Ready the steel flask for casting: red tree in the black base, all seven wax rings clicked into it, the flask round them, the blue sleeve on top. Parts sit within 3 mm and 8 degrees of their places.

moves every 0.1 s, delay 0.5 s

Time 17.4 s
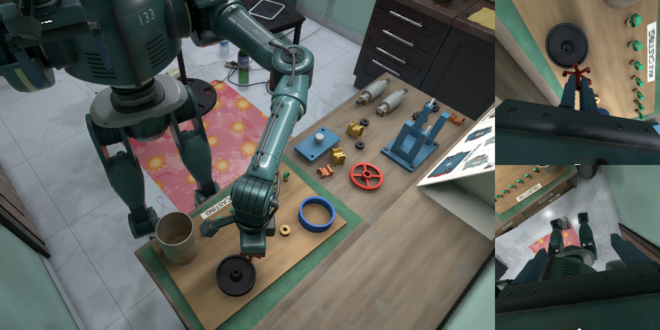C553 R420599378501600500410501457110e352562350 L499676324500600501497499600009e523611397

hold
hold
hold
L500501499
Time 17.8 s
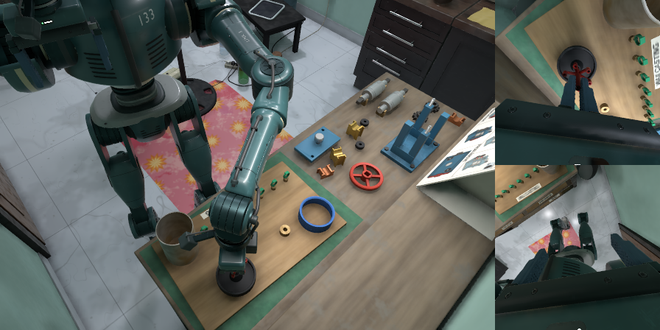C553 R420599378501600500410501457110e352562350 L492677318500600500504500600009e513613390

L500503499500499500500
L500504499500495500500
L500504500500491500500
L500503500500488500500
L500503500500488500500
L500505500500488500500
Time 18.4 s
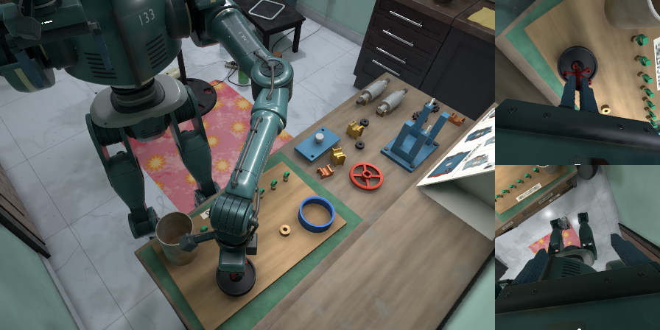C553 R420599378501600500410501457110e352562350 L492678317500600500504500600009e512613390

L500507500500488500500
L500510499500490500500
L501512499501492500500
L500514500
